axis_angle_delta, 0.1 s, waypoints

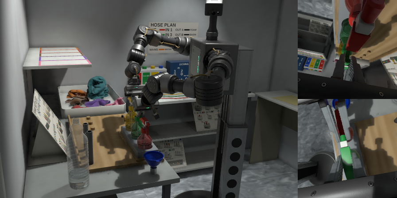R 461 194 218, -13 48 -87, 97 26 0, 21. L 445 252 214, 19 -69 -70, 97 26 0, 13. Base. Camera 511 1618 695, -7 -96 -29, -100 7 2

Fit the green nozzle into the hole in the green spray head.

right position: 0.1 0.0 0.0; rotation: 0.33 0.10 -0.94 0.7; gripper: 0.0
left position: 0.0 0.1 -0.1; rotation: 0.87 0.49 0.08 0.6; gripper: 0.0
base: 0.0 0.0 0.0
